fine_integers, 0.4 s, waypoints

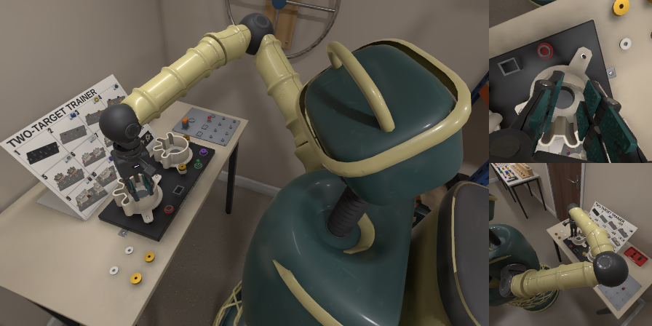R 553 44 135, 0 0 -100, 40 92 0, 28. Base. Camera 101 324 737, 31 -64 -70, -85 -51 9
55260,4438,13523,6376,30755,-30,2838,0,0,0

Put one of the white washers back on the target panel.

52424,11617,12368,8077,30366,91,3016,12,10,-2
